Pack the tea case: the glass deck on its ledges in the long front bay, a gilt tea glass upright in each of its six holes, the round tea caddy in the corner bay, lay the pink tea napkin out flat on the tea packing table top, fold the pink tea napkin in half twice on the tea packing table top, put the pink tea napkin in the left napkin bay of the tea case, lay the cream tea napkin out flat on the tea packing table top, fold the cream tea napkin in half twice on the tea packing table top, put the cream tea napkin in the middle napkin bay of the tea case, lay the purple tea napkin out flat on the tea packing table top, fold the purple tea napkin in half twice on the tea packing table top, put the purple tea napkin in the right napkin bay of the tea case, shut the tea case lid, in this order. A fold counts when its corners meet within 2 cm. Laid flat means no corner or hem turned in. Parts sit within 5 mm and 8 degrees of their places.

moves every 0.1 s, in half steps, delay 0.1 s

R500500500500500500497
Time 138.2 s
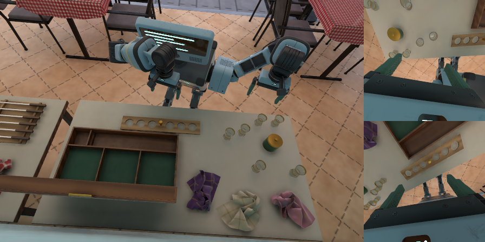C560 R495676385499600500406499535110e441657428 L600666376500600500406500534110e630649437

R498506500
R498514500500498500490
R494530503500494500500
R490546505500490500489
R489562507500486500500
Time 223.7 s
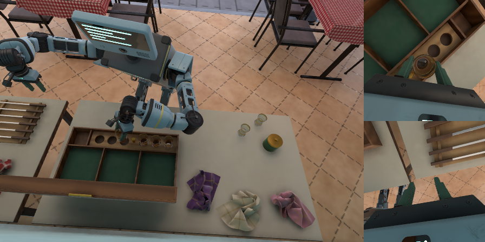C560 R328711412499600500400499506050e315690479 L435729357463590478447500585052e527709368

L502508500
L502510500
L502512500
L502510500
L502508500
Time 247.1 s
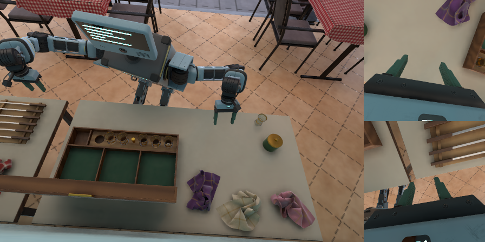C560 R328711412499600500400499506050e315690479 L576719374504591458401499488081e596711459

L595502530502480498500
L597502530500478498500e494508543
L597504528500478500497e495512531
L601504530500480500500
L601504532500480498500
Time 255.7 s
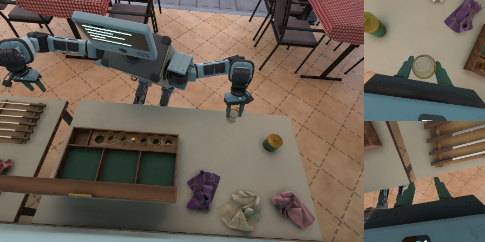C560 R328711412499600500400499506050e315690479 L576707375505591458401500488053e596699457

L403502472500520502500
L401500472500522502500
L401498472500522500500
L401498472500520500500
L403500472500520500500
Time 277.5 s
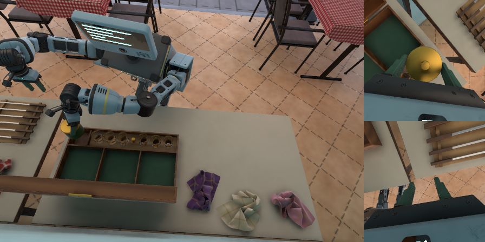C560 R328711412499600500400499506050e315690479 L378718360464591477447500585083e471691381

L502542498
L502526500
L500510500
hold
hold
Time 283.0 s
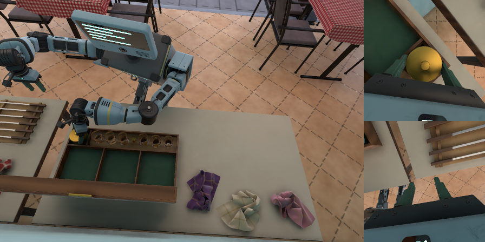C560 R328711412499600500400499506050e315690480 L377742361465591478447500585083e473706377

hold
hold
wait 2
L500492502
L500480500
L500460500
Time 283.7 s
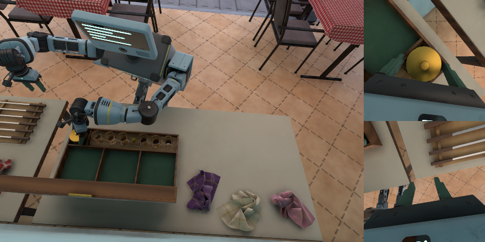C560 R328711412499600500400499506050e315690479 L377741361465591478447500585098e473705377

L502444500
L504430502
L508426501500500500503
L516432495500498500500
L527444490500494500494
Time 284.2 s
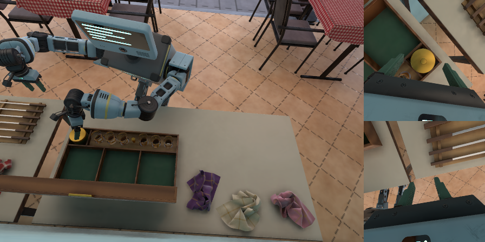C560 R328711412499600500400499506050e315690479 L380722361465591478447500585101e472696379

L545458484500488500500
L558470479500484500500
L570480476500482500494
L576488477500480500500
L578490475500480498494e564494478
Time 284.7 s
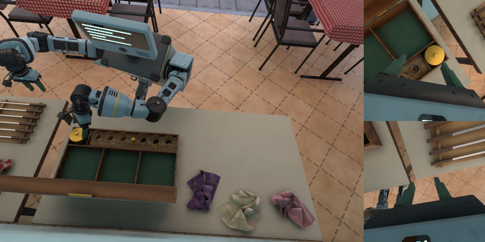C560 R328711412499600500400499506050e315690480 L396714355468591472435500576089e485693373

L578488475500480498500e563490483
L580486477500480500496e567492484
L582486477502482500500
L582486475502482500495
L580486475500480500500
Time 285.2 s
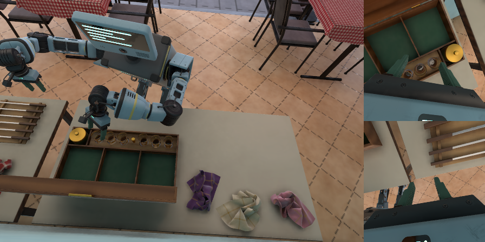C560 R328711412499600500400499506050e315691479 L419710349474591467422500562074e504692369

L580488477500480500495
L581488479500480498500
L581490479500480498496
L576490477500482500500e563492505
L571490480502484500496e563478511
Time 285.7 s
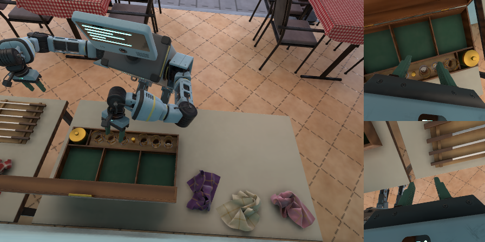C560 R328711412499600500400499506050e315690479 L441707343480591462412500547065e521692369

L561490483500486500495e553480512
L543492486500490500500e535494507
L525496490502494500500e518496504
L512496495500496500500e506498501
Le500500500
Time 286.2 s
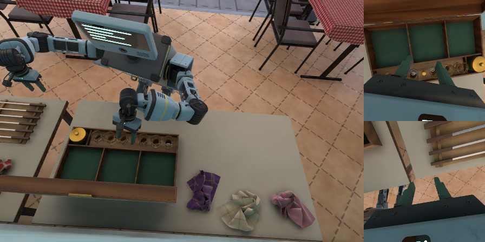C560 R328711412499600500400499506050e315690479 L451705340483591461408500539060e529689371

hold
hold
L500500500
B500503504
B500509510
B500516518
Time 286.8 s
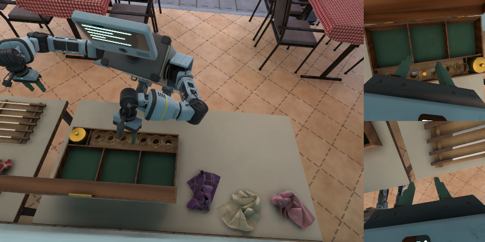C560 R328711411499600500400499506050e316690479 L452705340484591461408500538060e530689371

B500522525
B499527530
B499531533
B499533536
B499534539
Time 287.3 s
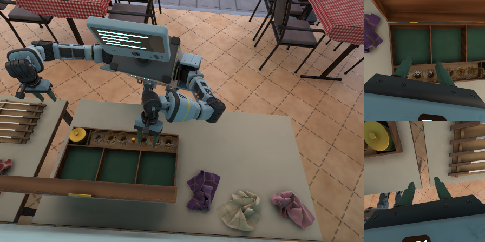C560 R352711393499600500400499495050e334690456 L483705335488591459404500528060e561689376

B499534538
B499533537
B499530534
B499525529
B499520523
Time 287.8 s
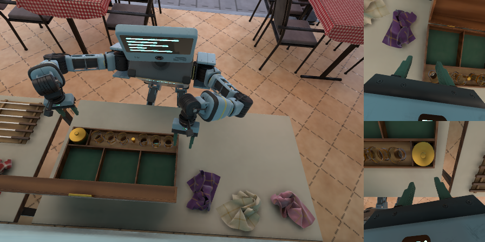C560 R384711373499600500402499481050e357690434 L522706335494591458401500514060e592689386

B499515516
B500509509
hold
B500501500
B500504500
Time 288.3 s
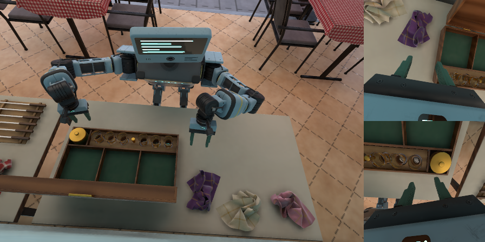C560 R395711369499600500403499477050e363690429 L534706336495591458401500510060e599689389

B500508500
B500512500
B500515501
B501517501
B501519500
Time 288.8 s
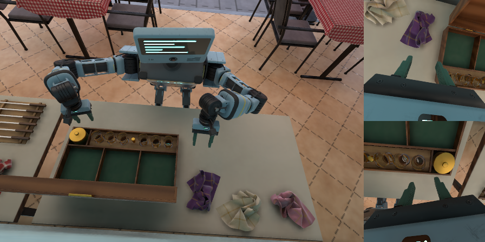C560 R400711368499600500403499477050e370690429 L540705336496591458401500510060e606689388

B500522500
B500524500
B501527500
B501529500
B501530500
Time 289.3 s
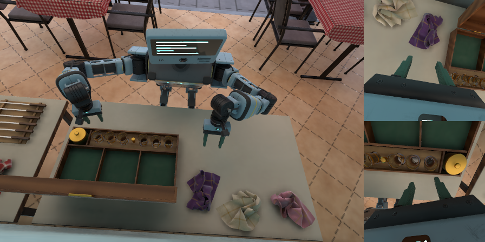C560 R413711367499600500403499477050e383690428 L553705334496590458401500510060e620689387

B500532500
B500534500
B501535500
B501536500
B501538500
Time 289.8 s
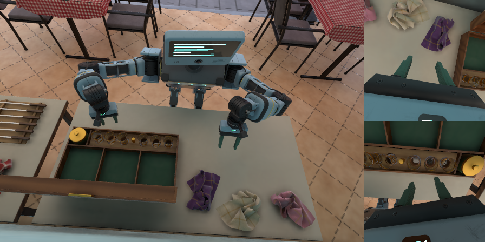C560 R432711366499600500403499477050e402690426 L571705333496590458401500510060e639689386

B501539500
B501539500
B500538500
B500538500
B501539501
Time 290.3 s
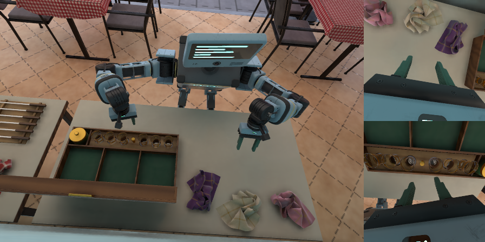C560 R453711364499600500403499477050e423690425 L592706331496591458401500510060e660689384

B501539501
B501538500
B501538500
B501536500
B500535500
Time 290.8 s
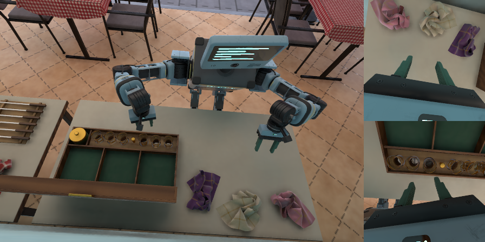C560 R472711363499600500403499476050e441690423 L612705330496591458400500510060e677689383

B500534500
B501532500
B501530500
B501528500
B500526500
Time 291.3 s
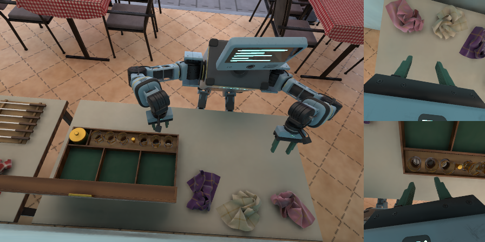C560 R492711361499600500403499476050e462690422 L631706328496591458400500510060e698689381

B500524500
B500521500
B501518500
B501516500
B500513500
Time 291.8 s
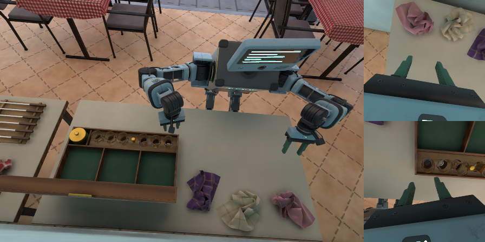C560 R504711360499600500403499476050e473690421 L643705328496591458400500510060e709689381

B500510500
B500507500
B500504500
hold
hold
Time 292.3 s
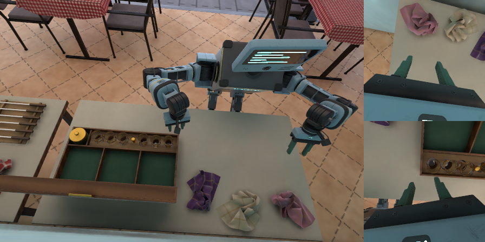C560 R508711360499600500403499476050e476690421 L648706327496591458400500510060e713689380

L500500498500500500503
L501506492
L502512482500498500495
L503524466500494500500
L506534451500492500492
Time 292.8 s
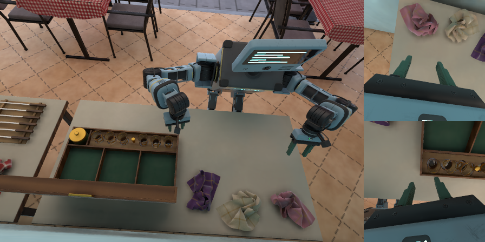C560 R508711360499600500403499476050e476690421 L648707324496590458400500509056e712691379

L509544439500490500500
L508548429500488500496
L508554425500488500500
L510554427498488500496e477518486
L512554429498488500500
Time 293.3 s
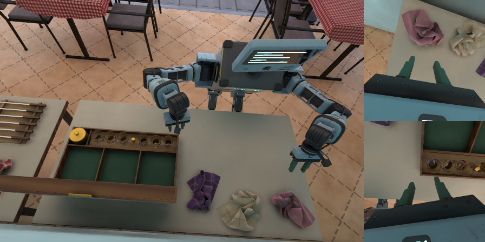C560 R508711360499600500403499476050e476690421 L650719308500591458400500500048e707696376

L510548431498490500497
L509544437498490500500
L507540445500492500500
L507528459498494500500
L504516476498496500500
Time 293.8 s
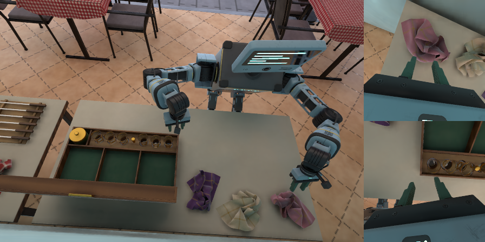C560 R508711360499600500403499476050e476691420 L653732291504591458401500490041e698701372

L501504488
L498500496500500500503
hold
hold
L500500500498500500496
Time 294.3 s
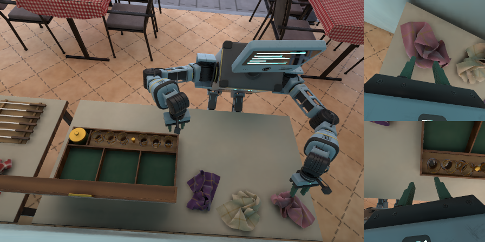C560 R508711360499600500403499476050e476691420 L653734287505591458401500488044e695702371

hold
hold
hold
L500502498
L499506494
L499514490502500500503
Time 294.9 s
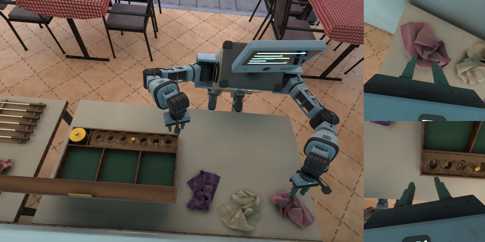C560 R508711360499600500403499476050e476691420 L653735287505590457401500488040e695702371

L499520488502500500497
L499526486
L499528486
L499526486
L501522488
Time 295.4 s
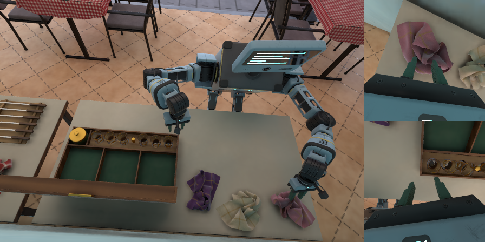C560 R508711360499600500403499476050e476691420 L653741283505591458401500488037e692705370

L499518490
L499510494498500500503
L500504498
L502502500500500500496
L500500500
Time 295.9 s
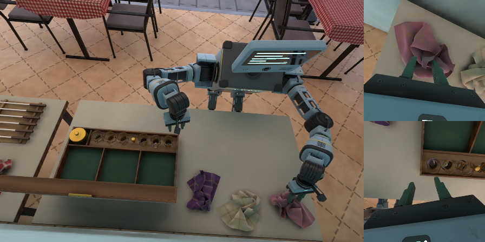C560 R508711360499600500403499476050e476691420 L653744282505590458401500488040e691707369

Le498492500
hold
hold
hold
hold
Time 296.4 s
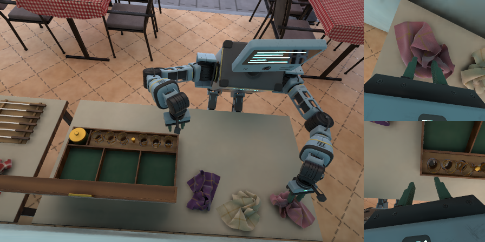C560 R508711360499600500403499476050e476690421 L653744282505591458401500488036e691706369

hold
L500500500500500500490
hold
L500500500
hold
L500500500500500500489
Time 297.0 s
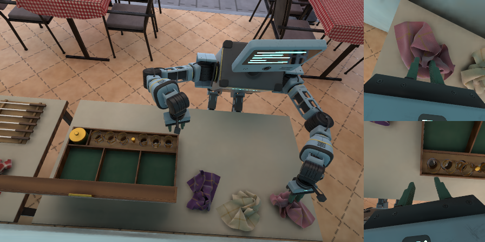C560 R508711360499600500403499476050e476690421 L653744282505591458401500488026e691706369

hold
hold
hold
L500500500500500500492
hold
hold
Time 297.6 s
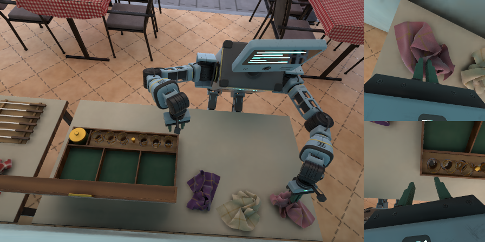C560 R508711360499600500403499476050e476690421 L653744282505591458401500488004e691706369

hold
L500500500500500500495
hold
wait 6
L500492500
L500484500500502500500
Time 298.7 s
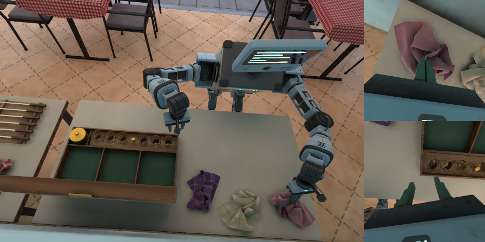C560 R508711360499600500403499476050e476690421 L653744282505591458401500488002e691706369

L500470502498506500500
L500458504498508500500
L501446506500510500500
L501438506500510500500
L498432504498510500500
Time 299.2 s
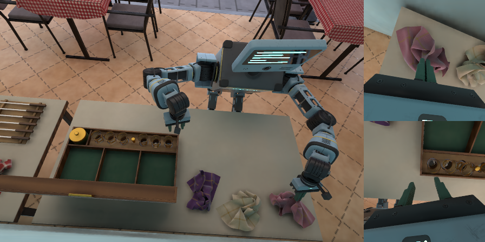C560 R508711360499600500403499476050e476690421 L653735282502590457400500494002e692702370

L498434504498510498500
L499434506498512500500
L499436506498512500500e495462506
L500438504498510500500
L500436504498510500500
